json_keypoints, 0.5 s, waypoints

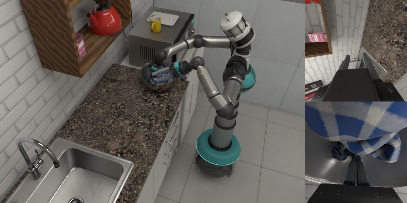R 591 90 970, 42 6 -90, -14 99 0, 3. L 398 438 1297, 86 26 -45, -40 -22 -89, 40. Camera 8 1523 2241, 25 -67 -70, -93 -36 0
{"right": {"points": [539.7, 83.3, 1078.8, 592.3, 78.9, 970.4, 589.1, 101.7, 970.3]}, "left": {"points": [295.6, 406.9, 1350.5, 386.6, 430.9, 1270.2, 410.3, 444.3, 1323.6]}}

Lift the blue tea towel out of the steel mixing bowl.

{"right": {"points": [517.3, 80.7, 1129.4, 570.0, 75.1, 1021.0, 566.5, 100.4, 1021.0]}, "left": {"points": [282.1, 415.4, 1350.8, 379.0, 441.3, 1278.3, 401.0, 445.1, 1334.0]}}
